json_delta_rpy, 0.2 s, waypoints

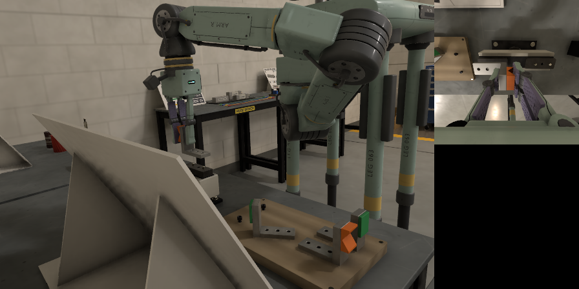R 567 -76 169, 0 0 -100, 4 -100 0, 23. Base. Camera 934 523 315, -59 -77 -24, -78 62 -7

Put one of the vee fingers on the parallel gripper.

{"arm": {"position": {"x": -1.3, "y": -0.5, "z": -13.0}, "grip": 0.09}, "base": {"forward": -0.1, "left": 0.1, "turn_left": 0.0}}
